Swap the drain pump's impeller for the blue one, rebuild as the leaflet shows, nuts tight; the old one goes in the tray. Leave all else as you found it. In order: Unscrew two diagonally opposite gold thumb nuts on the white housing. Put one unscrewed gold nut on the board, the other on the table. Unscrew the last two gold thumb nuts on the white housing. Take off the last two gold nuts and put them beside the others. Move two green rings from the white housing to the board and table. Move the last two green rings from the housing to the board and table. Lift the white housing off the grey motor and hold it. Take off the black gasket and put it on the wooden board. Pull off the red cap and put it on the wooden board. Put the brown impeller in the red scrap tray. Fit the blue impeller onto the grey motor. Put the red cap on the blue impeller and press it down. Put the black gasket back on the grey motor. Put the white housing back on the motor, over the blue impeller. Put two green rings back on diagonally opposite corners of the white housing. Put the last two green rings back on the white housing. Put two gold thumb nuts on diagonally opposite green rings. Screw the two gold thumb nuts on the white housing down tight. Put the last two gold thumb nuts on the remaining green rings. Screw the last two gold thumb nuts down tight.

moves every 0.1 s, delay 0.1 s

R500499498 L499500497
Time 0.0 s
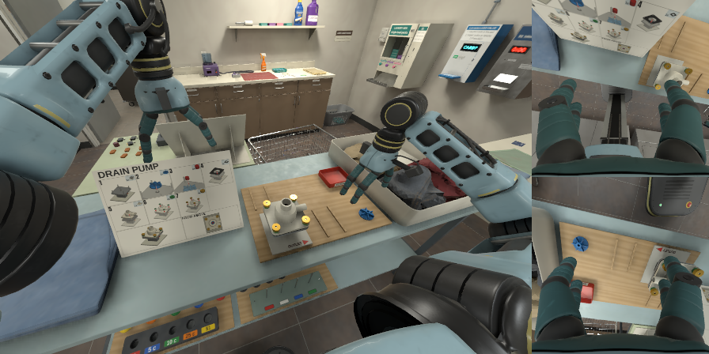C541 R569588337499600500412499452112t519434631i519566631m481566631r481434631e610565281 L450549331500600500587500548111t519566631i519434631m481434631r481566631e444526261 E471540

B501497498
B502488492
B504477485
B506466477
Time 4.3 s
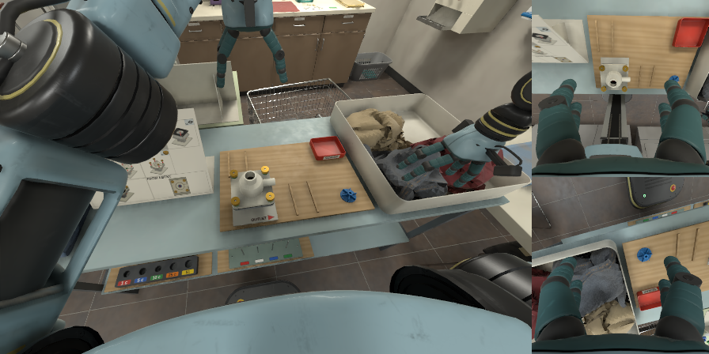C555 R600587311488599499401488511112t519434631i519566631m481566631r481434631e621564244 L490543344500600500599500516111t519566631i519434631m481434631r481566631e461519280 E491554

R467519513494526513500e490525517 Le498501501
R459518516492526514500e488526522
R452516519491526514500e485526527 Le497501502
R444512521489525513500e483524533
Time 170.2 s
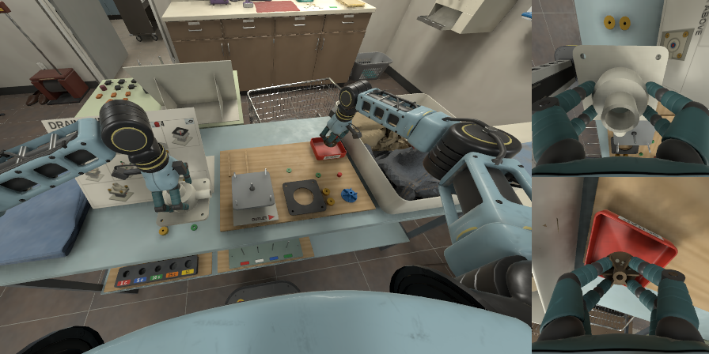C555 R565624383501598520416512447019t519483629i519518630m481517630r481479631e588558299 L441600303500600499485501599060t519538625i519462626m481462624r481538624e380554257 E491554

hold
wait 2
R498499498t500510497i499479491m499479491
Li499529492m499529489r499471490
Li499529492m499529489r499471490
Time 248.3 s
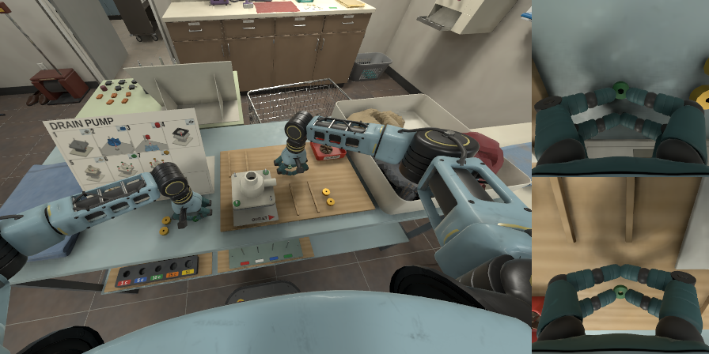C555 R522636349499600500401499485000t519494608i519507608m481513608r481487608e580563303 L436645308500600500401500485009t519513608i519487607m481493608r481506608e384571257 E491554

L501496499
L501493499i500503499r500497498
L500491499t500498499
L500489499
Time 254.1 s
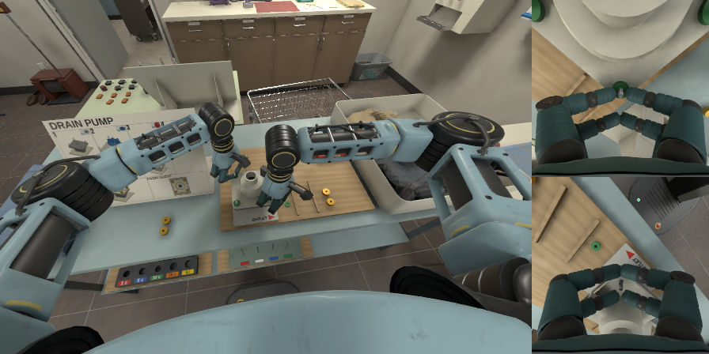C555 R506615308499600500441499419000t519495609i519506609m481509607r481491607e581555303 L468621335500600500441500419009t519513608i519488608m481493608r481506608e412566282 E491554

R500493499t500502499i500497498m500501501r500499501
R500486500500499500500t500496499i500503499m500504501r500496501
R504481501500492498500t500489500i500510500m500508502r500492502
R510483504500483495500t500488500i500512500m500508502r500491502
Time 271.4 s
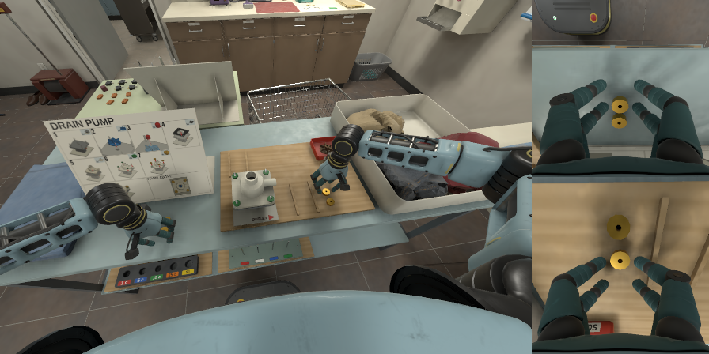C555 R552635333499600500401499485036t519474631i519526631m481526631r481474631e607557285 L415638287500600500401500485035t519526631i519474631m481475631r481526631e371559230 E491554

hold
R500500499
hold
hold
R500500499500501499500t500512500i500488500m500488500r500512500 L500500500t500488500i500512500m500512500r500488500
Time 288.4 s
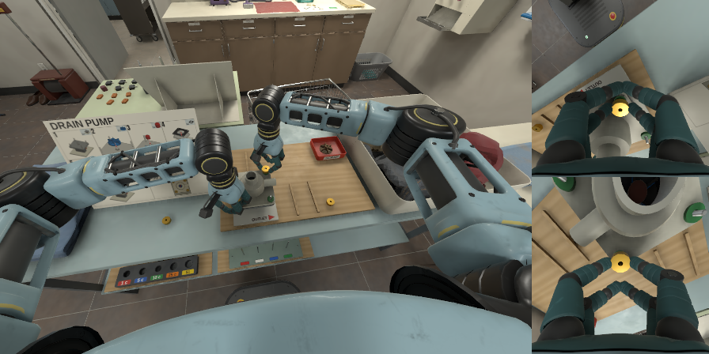C555 R500613340499600501413499550019t518483630i519518631m481505626r481495626e568554307 L473614302501600500413501549000t519508626i519498624m481482630r481518631e401563278 E491554

R506498489499575500500 L494500510501576501500e498490501
R504498488499571500500 L496500511501572501500e500490502
R502499491499550500500 L498499508500551500500
R501499494500526500500 L500499504
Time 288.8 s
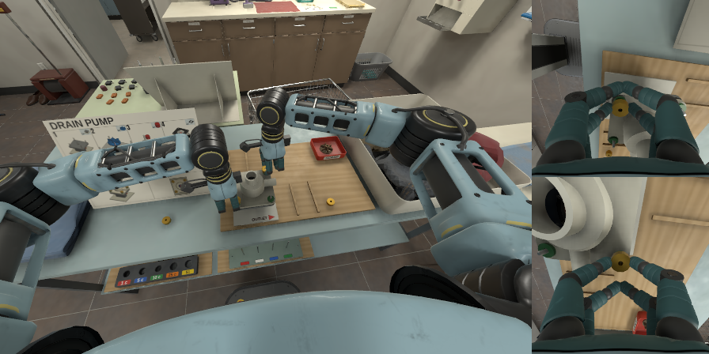C555 R502613337500600501482499598019t519483630i519518631m481505626r481495626e572554306 L470614306500600500481500598000t519508626i519498624m481482630r481518630e400560277 E491554

hold
L501500500501502500500
hold
hold
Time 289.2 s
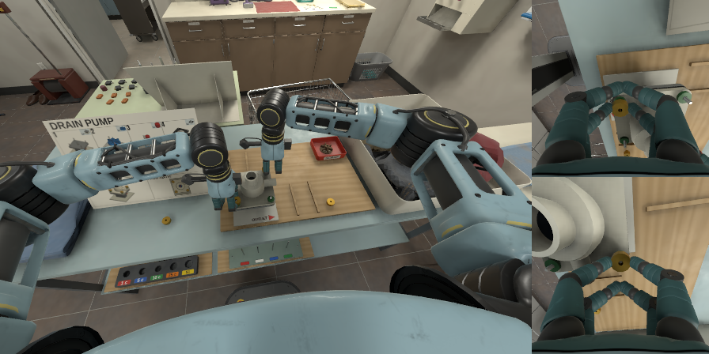C555 R502613336500600501496499600019t519483630i519518631m481505626r481495626e573554306 L470614307500600500495500600000t519508626i519498624m481482630r481518630e400559277 E491554

R500499499t500521490i500466481m500482488r500518488 L502499499
R500500499499500500500t500509497i500485494m500492496r500508496 L503499499500501501500t500493497i500511494m500529485r500471485
Rt500499500i500501500m500501500r500499500 Lt500505502i500495502m500512495r500488495
R500500500500496500500t500497500i500503500m500503500r500497500 L502499498500496500500t500515504i500480506m500496500r500504500
R500500503500475500500t500496500i500504500m500504500r500496500 L503499495500475500500t500516504i500478506m500493501r500507500
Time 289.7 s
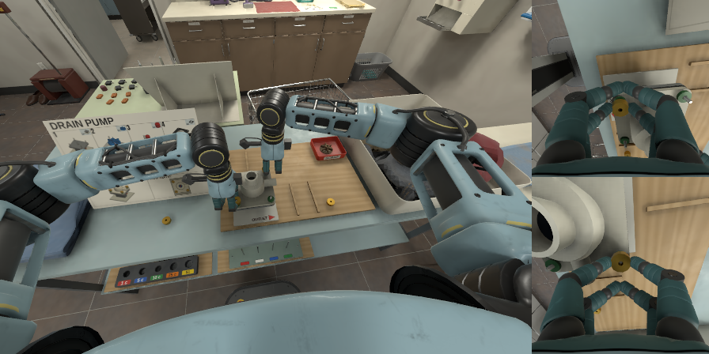C555 R502613336500600500496500600022t519482631i519520631m481506626r481494627e573554306 L470614307500600500496500600000t519509627i519497625m481482630r481518631e400559278 E491554

R499500507500451500500t500493500i500506500m500512502r500489502 L503499492500451500500m500493501r500507501
R497500509500434500500t500494500m500514503r500487503e492498502 L505499490500434500500
R494500509500427501500t500497501i500502500m500513504r500487504e489497503 L506500490500427500500i500496501m500498500r500502500
R491499508500426501500m500509503r500491503e487498503 L508500491500426500500
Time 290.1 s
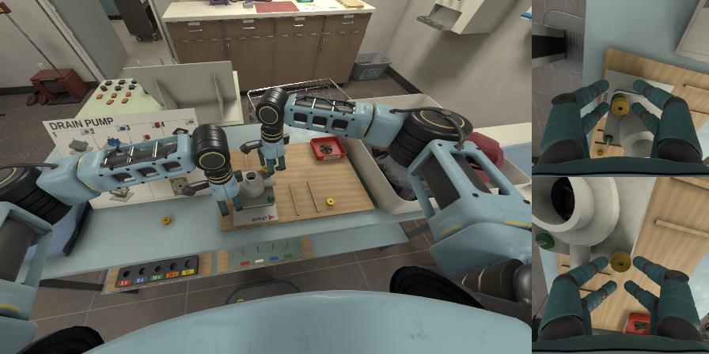C555 R501613338500600500453500588034t519475631i519525631m481515628r481485628e571554307 L471613305500600500453500588031t519524631i519477631m481475631r481525631e400561277 E491554

R490500506500425500500t500501500e488498502 L510500493500425500500r500499500
R489499503501425500500r500497501e486497503 L512500496500425500500
R489500501501429500500 L512500498501429499500e510507504
R491499499501450501500m500501500 L509499499501450499500
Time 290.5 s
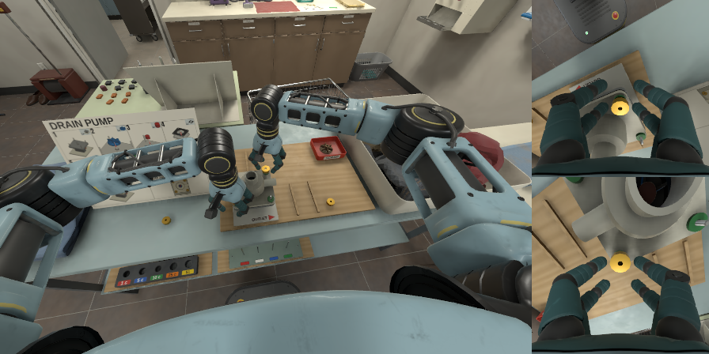C555 R499613341500600500402500518034t519475631i519526631m481524631r481476631e567553307 L474613302500600500402500518033t519525631i519475631m481475631r481525631e403563278 E491554

R495499499500474500500r500499500 L504499499500474500500
R499500498500491500500
hold
hold
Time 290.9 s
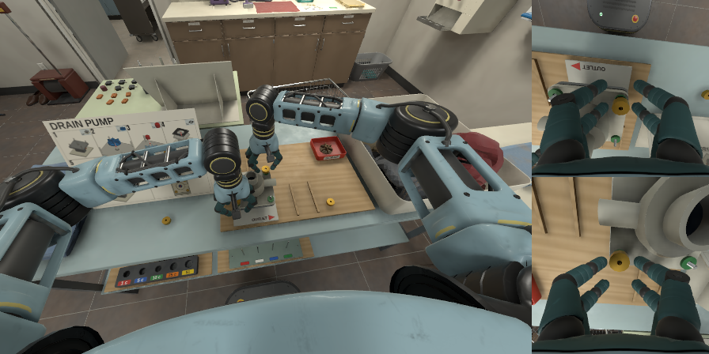C555 R496613341499600500403499474034t519475631i519526631m481525631r481475631e565553308 L477614302500600500403500474033t519525631i519475631m481475631r481525631e405565279 E491554

R500499500t500505500i500493500m500494500r500506500 L500500498500499499500t500495500i500506500m500506500r500494500
R500499500501500500500t500512500i500487500m500488500r500512500 L500501497t500489500i500512500m500512500r500488500
Ri500487500r500512500 Lt500489500i500512500r500488500
R500499499t500501499i500496498m500497499r500503499 Lt500498500i500503499m500502499r500496499
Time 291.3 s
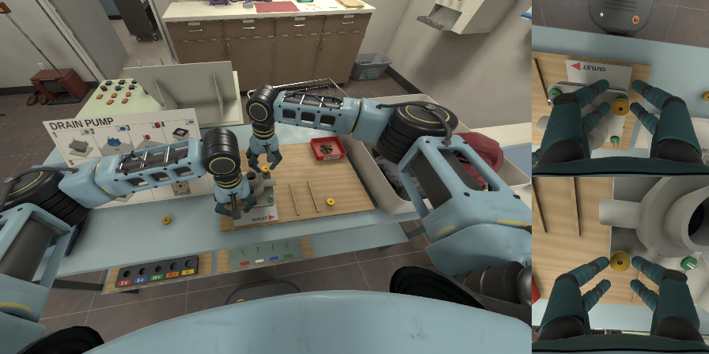C555 R496613341499600500403499474025t519480631i519520632m481520631r481480631e565553308 L477614302500600500404500474024t519520631i519479631m481479631r481521631e404565279 E491554

Rt500510495i500482491m500487493r500514493 Lt500495497i500511494m500514494r500485493
R500500499500504500500t500520490i500468482m500475485r500525485 L499500499500504500500t500487493i500523487m500527486r500472485
R504499499500525500500t500525487i500463477m500470481r500530480 L496500499500525500500t500480489i500531481m500536479r500463478
R509498498500549500500t500524488i500465479m500479487r500521486 L492499499501548500500t500485491i500522485r500464478
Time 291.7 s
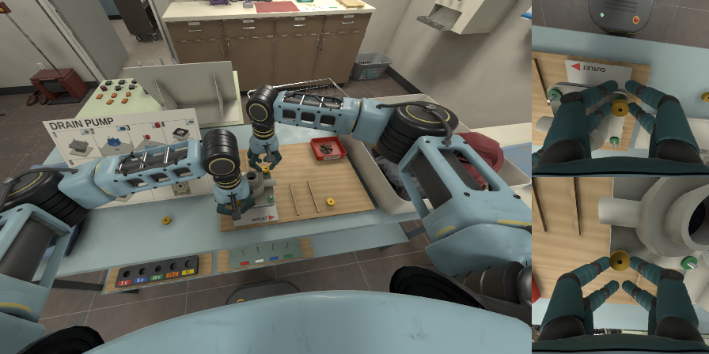C555 R496614341499600500403500475020t519481630i519518631m481506626r481494626e565553308 L477614301501600500403501474001t519511628i519493627m481481631r481518631e404565279 E491554

R511498496500566500500t500526488i500463478m500478486r500522486 L490499500501566500500t500488493i500517489
R510498493500573500500t500525488 L489499502501573500500
R509498491500575501500e511500498 L490499505500575500500t500489494
R507498489500575501500 L491499507500576500500e496488500
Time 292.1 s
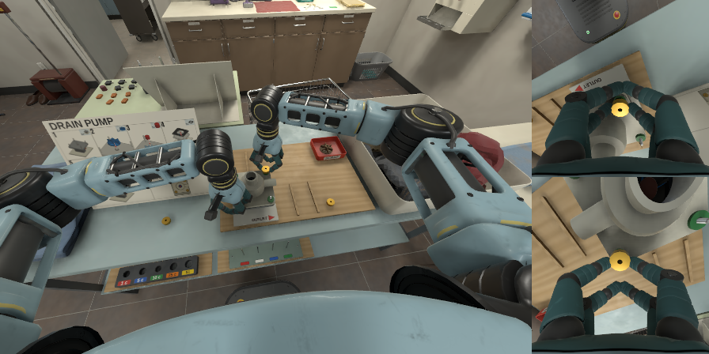C555 R500614340500600501408500539019t518482630i519517631m481505626r481495626e568554307 L473614302501600500408501539000t519508626i519498624m481482630r481518631e401563277 E491554

R505498488499575501500 L494499509500576500500
R502498488499571501500 L496499509501572500500
R500498491500551501500 L498499507501551500500
R498498494500527500500
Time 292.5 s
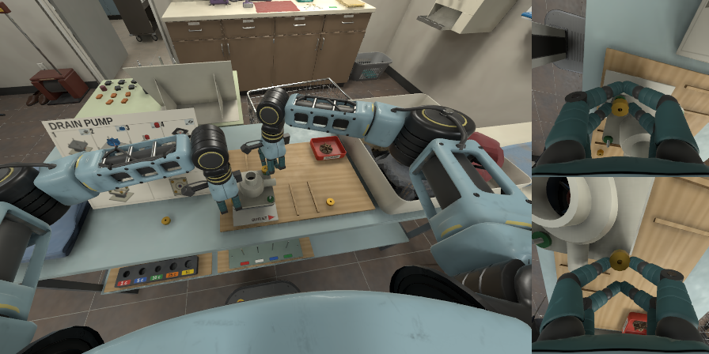C555 R502613337500600501472499596019t518482630i519517631m481505626r481495626e572554306 L470614305500600499472501596000t519508626i519498624m481482630r481518631e399560277 E491554

hold
hold
hold
R495498500t500521491i500469483m500482489r500519488 Lr500465479
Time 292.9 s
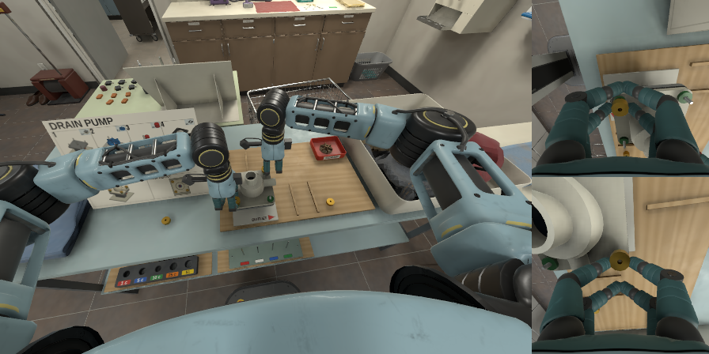C555 R502613336501600501495499600019t518482630i519517631m481505626r481495626e572554306 L470614307500600500495500600000t519508626i519498624m481482630r481517631e400559277 E491554

R493498500500501501500t500508497i500487495m500493496r500507496 L499498499t500494497i500509495m500528486r500472485
Rt500499500i500501500m500501500r500499500 Lt500506502i500493503m500510496r500490495
R493498501500496501500t501498500i500503500m500503500r500497500 L499498498500497500500t500515504i500479506m500496500r500505500
R493498504500475501500t501497500i500505500m500504500r500496500 L500499495500476500500t500515504i500478506m500493500r500507500
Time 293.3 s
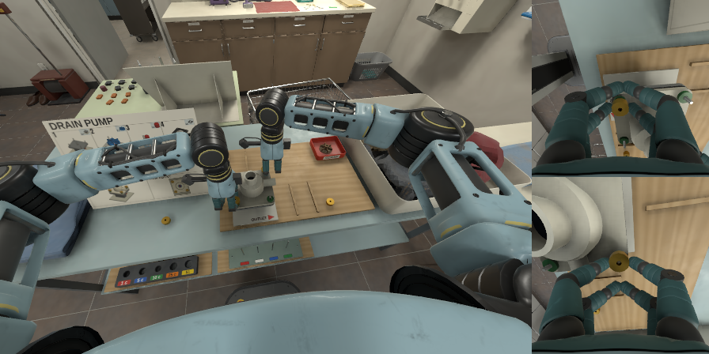C555 R501613337500600500496500600023t518479630i519518631m481507626r481493626e571555306 L470614307500600500494500600000t519511627i519496625m481481630r481519631e399559277 E491554

R494498507501451501500t501495500i500507500m500511503r500488503e493497502 L502499492500452499500t500511503m500493501r500507501
R495499509501434501500t500495500i500505500m500513504r500486504e492497502 L505500489500434499500
R494499508501427500500t500495500m500513504r500487504e490497502 L507499489500427500500m500498500r500502500
R492500507501426500500t500498500e486499503 L509499490500425500500
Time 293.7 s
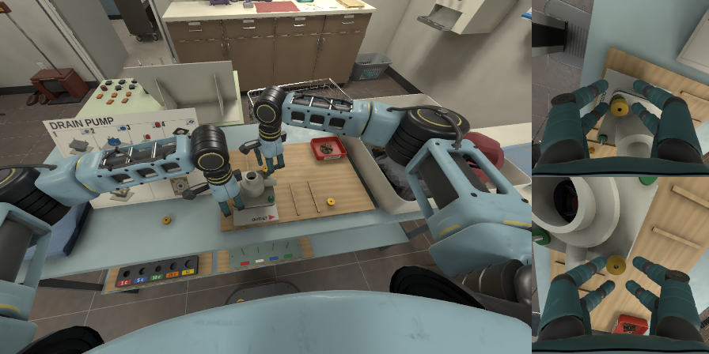C555 R500613339499600500443499582035t519473631i519524631m481517629r481482629e570554307 L471614304501600500443500582032t519525631i519476631m481475631r481525631e400560277 E491554

R490500505501425500500t500501500m500506501r500495501e488498502 L510500493500425500500
R489500502501425500500t500503501m500503501e488499502 L512500496500425500500
R490500500501429500500e489498502 L512500498500429500500
R493500499501450500500 L508499499500450499500
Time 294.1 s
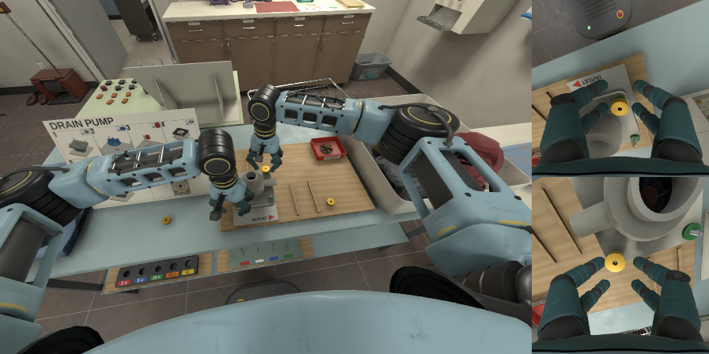C555 R497613341499600500400499507035t519473631i519525631m481524631r481476631e566553308 L475614302500600500400500507033t519525631i519476631m481474631r481525631e402563278 E491554

R496499499500474500500m500501500r500499500 L504500499500474499500
R499499499t500501499
R500499499500498500500 L500500499500498500500
hold
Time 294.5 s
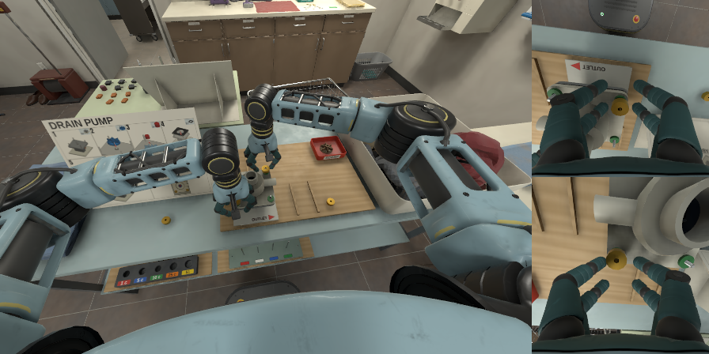C555 R495613341499600500403499474034t519475631i519525631m481525631r481475631e564553308 L476613302501600500404501474033t519525631i519476631m481474631r481525631e404565279 E491554

hold
R503500498t500505500i500495500m500494500r500505500 L501499498t500493499i500505500m500505500r500494500
R505500497500500499500t500511500i500489500m500488500r500511500 L501499498500501500500t500487499i500511500m500511500r500488500
R505500497t500506500i500489500m500488500r500511500 Lt500488500i500511500m500511500
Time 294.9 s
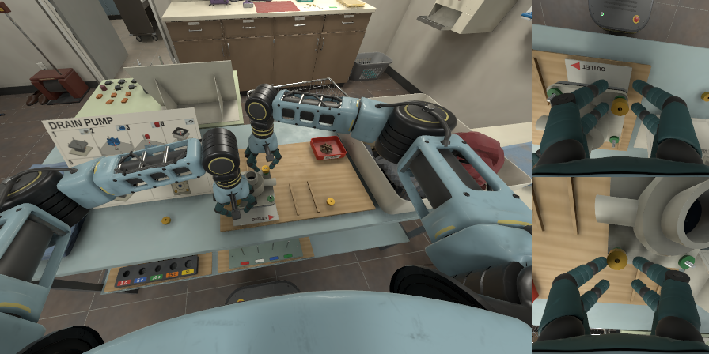C555 R496613341499600500404499474030t518477631i519523631m481523631r481477631e564553308 L476613301500600500404501473027t519521631i519478631m481477631r481523631e404565279 E491554

R503499497t500500499i500497500m500497500r500503500 Lt500496500i500509500m500510500r500490500
Rt500506497i500490495m500493496r500507496 Lt500497500i500504500m500498500r500501499
R501499498500505500500t500516493i500475488m500480489r500520489 L500500499500504500500t500498499i500502499m500505498r500493497
R505499499500525500500t500524489i500464478m500469480r500531480 L496500499500525500500t500490496i500513494m500518493r500481492
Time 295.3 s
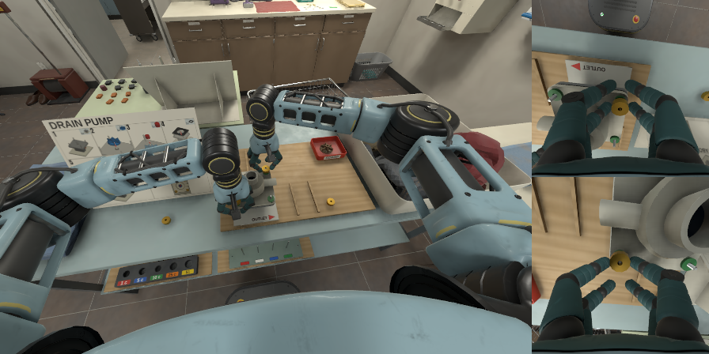C555 R497613341499600500403499474022t518480630i519519631m481513629r481487629e565552308 L477613301500600500403501474009t519513631i519487631m481480632r481520632e404565279 E491554

R508498499500549500500m500475484r500525484 L492500499500548500500t500482491i500525486m500532485r500468485
R511498497500566500500t500524489i500464478m500478486r500522486 L490500501500566500500t500479487i500531479m500539477r500460476e491489497
R511498495500573500500 L489500503500573501500t500483489i500525482
R511498492500574500500r500521487e510501498 L490500505500575501500t500484491
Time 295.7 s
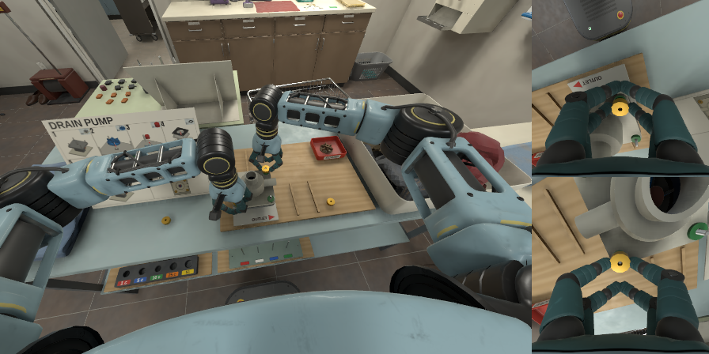C555 R499613340500600500405499530019t518482629i519518630m481505626r481495625e567553307 L474613302501600500404501529000t519505627i519495627m481482631r481518631e402563278 E491554

R509498490500575500500e512500497 L491500507500575500500t500484491
R507498488500575500500e509499498 L493500509500575500500
R505498488500571500500e508500498 L495500509501571500500
R503498490500550500500 L498499506501550500500
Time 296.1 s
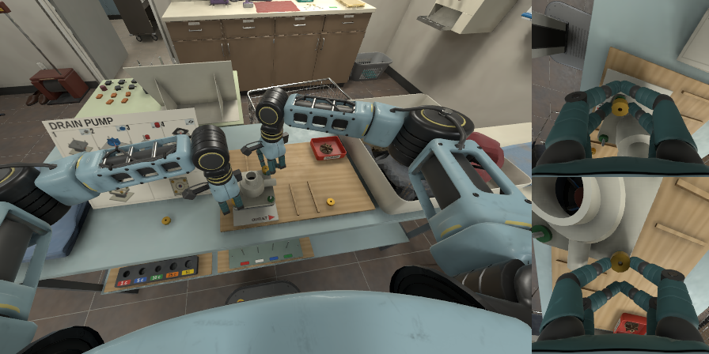C555 R502613337500600501463499593019t518482629i519518630m481505626r481495626e571554306 L471614305500600499463501593000t519505627i519495627m481482631r481517631e400560277 E491554

R502498494500526500500 L499499502501526500500
hold
hold
hold
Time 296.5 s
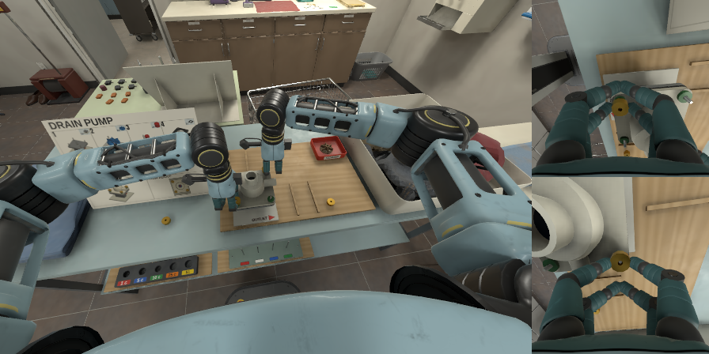C555 R502613336501600501496499600019t518482629i519518630m481505626r481495626e573554306 L471613306500600500495500600000t519505627i519495627m481482631r481518631e400559277 E491554

R500498498499500501500t500520492i500467482m500481488r500519489 L500500498500500501500i500524483
R500498499t500509497i500485494m500492496r500508496 L501500498t500490494i500518489m500531483r500468483
Rt500499500i500501500m500501500r500499500 Lt500504500i500500499m500514494r500486494
R500499499500496501500t500497500i500503500m500503500r500497500 L501499497500496500500t500517503i500483503m500496499r500504499
R499499503500475501500t500496500i500504500m500504500r500496500 L502499494500476500500t500518504i500480504m500493500r500507500
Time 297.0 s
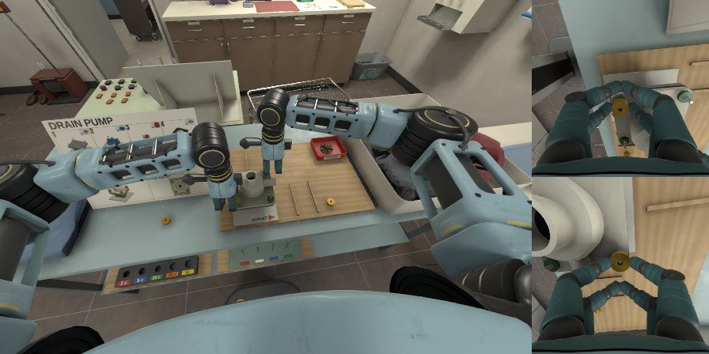C555 R502613336500600500496500600022t518481630i519519631m481506626r481494626e573554306 L471613306500600500495500600000t519507628i519495627m481482631r481518631e400559277 E491554

R498499507500451500500t500496500i500503500r500496500 L503499490500452500500m500492500r500507500
R496500510501434500500t500499500 L505500489500434500500r500506500
R493500509501427500500t500499500i500502500m500510502r500491502e488497503 L506500490500427500500m500498500r500502500
R491500507501425501500t500499501m500512504r500489504e488496503 L508500492500425500500
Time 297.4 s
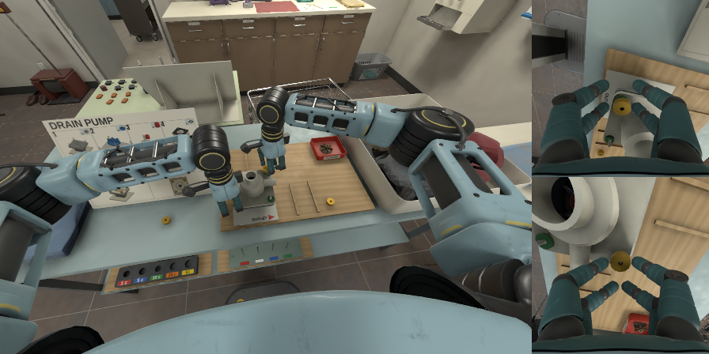C555 R501613338499600500452500588030t518477630i519523631m481509626r481489626e571554307 L471613304500600500452500588031t519524631i519477631m481475631r481526631e400560277 E491554

R490499505501425500500m500512504r500489504 L510499493500425500500r500499500
R489499502501425500500t500498501i500501500m500508503r500492503 L512499495500425500500r500499500e511506505
R490498500501429500500m500505501 L512499497501429500500r500499500
R492499499500450500500m500503501r500497501 L509500499501450500500
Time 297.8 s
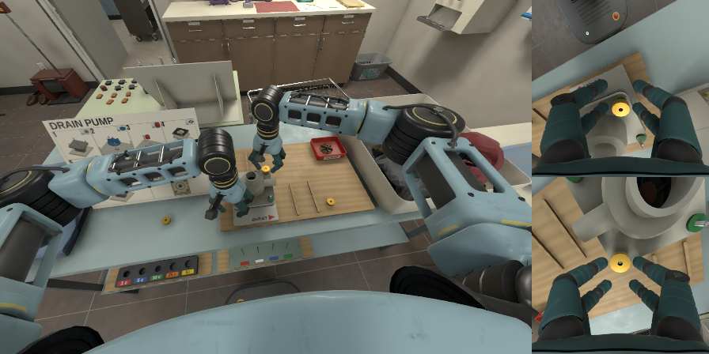C555 R498613340499600500402499518032t518476631i519524631m481521630r481478630e567553307 L474614301500600500402500518032t519524631i519476631m481475631r481526631e403563278 E491554

R496499499500474500500m500502500 L504500499500474500500
hold
Rm500501500r500499500
hold
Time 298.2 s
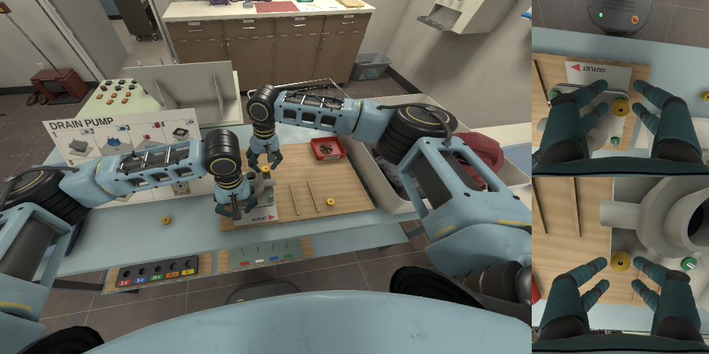C555 R496613341499600499403499474033t518475631i519525631m481524631r481476631e565553308 L477614301500600500403500474032t519524631i519476631m481475631r481525631e405565279 E491554

Rt501506500i500494500m500495500r500506500 Lt500493499i500505500m500505500r500494500
R500500499501500500500t501512500i500488500m500489500r500512500 L500499500501500499500t500487499i500511500m500511500r500488500
Rt500512500m500488500r500512500 Lt500488500i500511500m500511500r500488500
Rt500503498i500494498m500495498r500506498 L499500500t500495500i500507500m500510500r500493500
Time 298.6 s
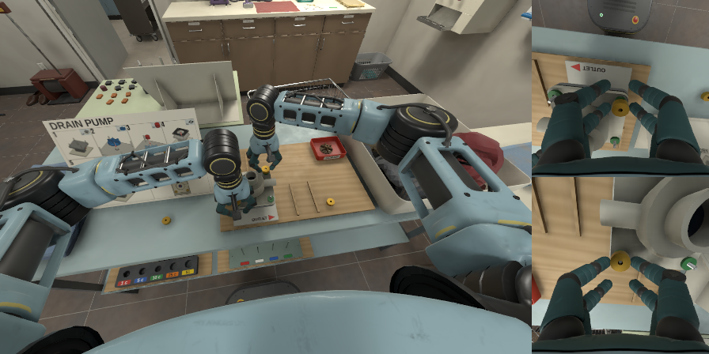C555 R496613341499600500403499474023t519481632i519520632m481518631r481482631e565553308 L477614301500600500403500474018t519516631i519482631m481480631r481520632e405565279 E491554

Rt500513493i500479490m500484492r500517491 L500500500500499500500t500497500i500505500m500499500r500501499
R500500499t500522488i500466480m500473483r500527482 Lt500497499i500504499m500507498r500492497
R501499499500504500500t500525487i500464478m500472482r500528481 L499500500500504500500t500489495i500515493m500519492r500479492
R504498499500524500500t500526488i500463478m500477486r500522486 L495500499500525500500t500482491i500526485m500532484r500466484
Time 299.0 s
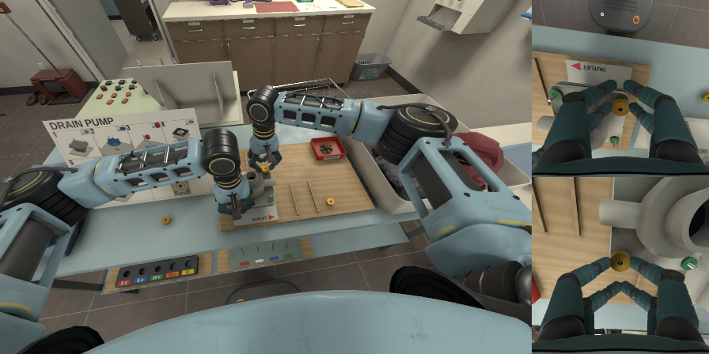C555 R496613341499600500403499474020t519482630i519518631m481506626r481495625e565553308 L477614301500600500404500473005t519510630i519489630m481481632r481520632e404565279 E491554

R508498498500548500500e506500499 L492500499500549500500t500480488i500530479m500539476r500460476
R510498497500566500500e510498498 L490499501500566500500i500526481
R511499495500573500500 L489499503500573500500i500525482r500461476
R510499493500575500500 L490499505501575500500t500484490
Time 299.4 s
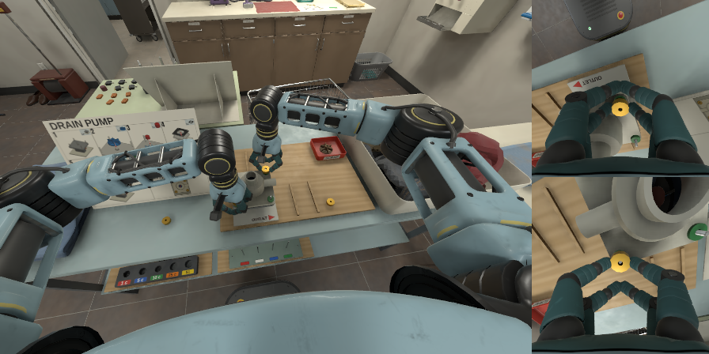C555 R499613340499600501404499529020t518482630i519518631m481505626r481495626e567553307 L474614302501600500404501528000t519505628i519495627m481482631r481518631e402563278 E491554

R509498491499575501500 L491500507501576500500
R506499490499575501500e508503498 L494500509501576500500
R504499489499571501500e507502498 L496500510500572500500
R502499492500551500500e503501499 L498499507500551500500
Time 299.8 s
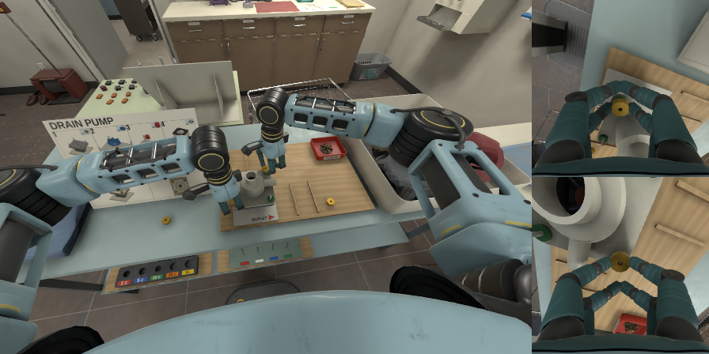C555 R502613338499600501462499593020t518482630i519518631m481505626r481495626e571554306 L471614305501600500462500592000t519505628i519495627m481482631r481518631e400561277 E491554

R501499495500527500500e500501500
Re500500500 L501499500501509500500
hold
hold
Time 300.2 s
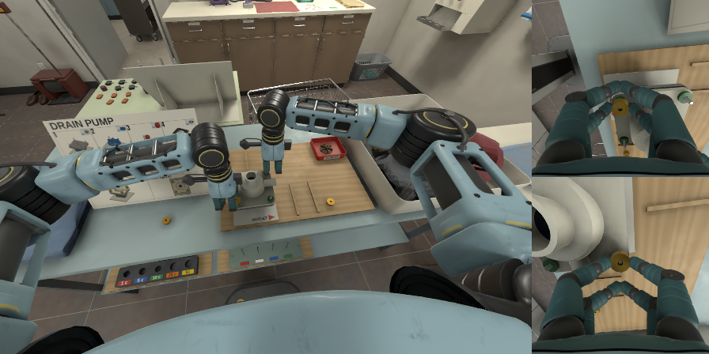C555 R502614336500600501495499600020t518482630i519518631m481505626r481495626e573555306 L471614307500600500495500600000t519505628i519495627m481482631r481518631e400560277 E491554

R499499500t500519492i500471485m500483490r500517490 Li500525483m500537477
Rt500507498i500489496m500494497r500506497 L500499498t500492495i500516490m500529485r500470484
Rt500499500i500501500m500501500r500499500 Lt500508501i500496500m500509496r500490495
R499499500499496500500t500497500i500503500m500503500r500497500 L501499498500496500500t500519504i500482504m500495500r500505500
R498500503500475500500t500496500i500505500m500505500r500495500 L501499495500476500500t500518503i500480504m500492500r500507499
